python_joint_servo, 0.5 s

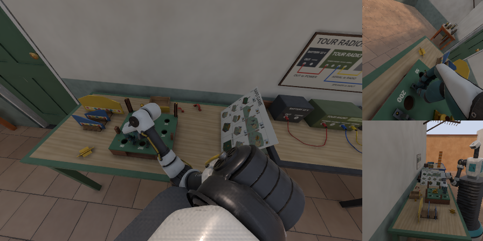R joints 19 1 115 26 -99 -32, 485 -155 113, 4 2 -100, 72 69 5, 1, tips 15 37 124, 23 54 125, 6 52 126, -11 42 56, -22 42 51. Torso joints 326. Base. Head -46 46. Camera 72 -61 665, 45 -50 -74, -72 -70 4
arm.servo_j([0.336, 0.011, 2.008, 0.461, -1.727, -0.563])
arm.gripper.move(0.001)
arm.move_thumb(0.015, 0.037, 0.124)
arm.move_index(0.023, 0.054, 0.125)
arm.move_middle(0.006, 0.052, 0.126)
arm.move_ring(-0.011, 0.042, 0.056)
arm.move_little(-0.022, 0.042, 0.051)
torso.move(0.326)
base.move(0.000, 0.000, 0.000)
head.move(-0.800, 0.801)

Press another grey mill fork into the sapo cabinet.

arm.servo_j([0.323, 0.011, 1.994, 0.459, -1.703, -0.576])
arm.gripper.move(0.000)
arm.move_thumb(0.017, 0.053, 0.118)
arm.move_index(0.022, 0.046, 0.122)
arm.move_middle(0.005, 0.044, 0.121)
arm.move_ring(-0.011, 0.043, 0.056)
base.move(0.000, 0.000, 0.001)
